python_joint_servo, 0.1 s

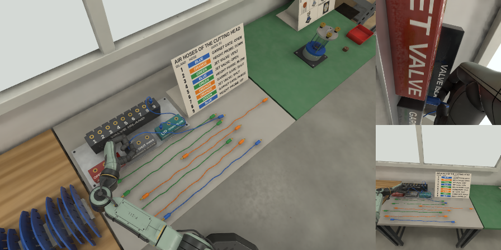R joints -30 38 54 -77 -70 16, 787 135 73, 22 -90 -39, 97 16 18, 0, tips 16 46 128, 25 68 131, 8 52 86, -13 49 77. Torso joints 614. Base. Camera 384 187 948, 36 -30 -88, -52 -85 7
arm.servo_j([-0.528, 0.663, 0.943, -1.339, -1.228, 0.276])
arm.gripper.move(0.000)
arm.move_thumb(0.016, 0.046, 0.128)
arm.move_index(0.025, 0.068, 0.131)
arm.move_middle(0.008, 0.052, 0.086)
arm.move_ring(-0.013, 0.049, 0.077)
torso.move(0.614)
base.move(0.000, 0.000, 0.000)

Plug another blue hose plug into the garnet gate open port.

arm.servo_j([-0.536, 0.776, 0.713, -1.373, -1.324, 0.415])
arm.move_thumb(0.022, 0.048, 0.128)
arm.move_index(0.025, 0.065, 0.130)
arm.move_ring(-0.013, 0.049, 0.076)
